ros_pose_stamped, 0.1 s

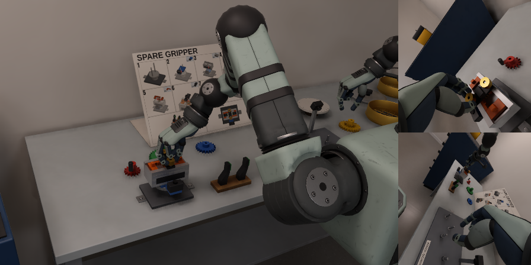R 431 -282 1018, 0 -1 -100, 42 91 -1, 10, tips 12 23 104, 12 56 105, 5 37 62, -8 34 55. L 473 262 948, 1 3 -100, -1 -100 -3, 15, tips 12 -25 104, 20 -52 105, 5 -53 105, -9 -36 47. Base. Camera -292 611 1520, 75 -42 -51, -46 -89 6
right_pose: {position: {x: 0.4305, y: -0.2819, z: 1.0178}, orientation: {x: -0.217, y: -0.976, z: 0.003, w: 0.001}}
right_gripper: {position: 0.0102}
right_thumb: {thumb_x: 0.0124, thumb_y: 0.0233, thumb_z: 0.1042}
right_index: {index_x: 0.0124, index_y: 0.0556, index_z: 0.1052}
right_middle: {middle_x: 0.0051, middle_y: 0.0366, middle_z: 0.0618}
right_ring: {ring_x: -0.0085, ring_y: 0.0336, ring_z: 0.0555}
left_pose: {position: {x: 0.4725, y: 0.2620, z: 0.9479}, orientation: {x: -1.000, y: 0.005, z: -0.005, w: 0.014}}
left_gripper: {position: 0.0152}
left_thumb: {thumb_x: 0.0124, thumb_y: -0.0245, thumb_z: 0.1045}
left_index: {index_x: 0.0198, index_y: -0.0521, index_z: 0.1051}
left_middle: {middle_x: 0.0050, middle_y: -0.0526, middle_z: 0.1050}
left_ring: {ring_x: -0.0088, ring_y: -0.0357, ring_z: 0.0469}
base: {forward: 0.0000, left: 0.0000, turn_left: 0.000}

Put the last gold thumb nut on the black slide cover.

right_pose: {position: {x: 0.4305, y: -0.2817, z: 1.0179}, orientation: {x: -0.217, y: -0.976, z: 0.004, w: 0.001}}
right_thumb: {thumb_x: 0.0125, thumb_y: 0.0231, thumb_z: 0.1042}
right_index: {index_x: 0.0122, index_y: 0.0553, index_z: 0.1051}
right_middle: {middle_x: 0.0050, middle_y: 0.0367, middle_z: 0.0621}
right_ring: {ring_x: -0.0085, ring_y: 0.0336, ring_z: 0.0556}
left_pose: {position: {x: 0.4725, y: 0.2627, z: 0.9485}, orientation: {x: -1.000, y: -0.004, z: -0.005, w: 0.005}}
left_gripper: {position: 0.0005}
left_thumb: {thumb_x: 0.0124, thumb_y: -0.0295, thumb_z: 0.1035}
left_index: {index_x: 0.0188, index_y: -0.0491, index_z: 0.1041}
left_middle: {middle_x: 0.0050, middle_y: -0.0506, middle_z: 0.1040}
left_ring: {ring_x: -0.0088, ring_y: -0.0358, ring_z: 0.0468}
